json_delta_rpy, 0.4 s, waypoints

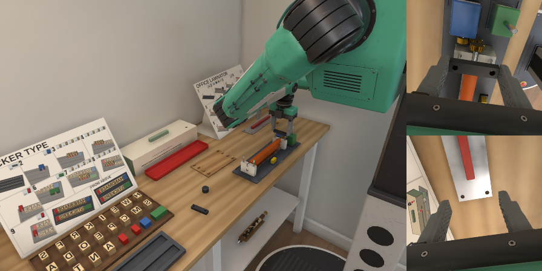R 553 -285 92, 0 0 -100, -100 0 0, 62. L 353 -211 101, 1 0 -100, -100 0 -1, 63. Base. Camera -131 801 694, 60 -63 -49, -74 -67 -5

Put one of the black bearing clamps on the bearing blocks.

{"right": {"position": {"x": 0.1, "y": -0.1, "z": -0.1}}, "left": {"position": {"x": 0.9, "y": -0.4, "z": -14.1}, "grip": 0.48}, "base": {"forward": -0.1, "left": 0.0, "turn_left": 0.0}}
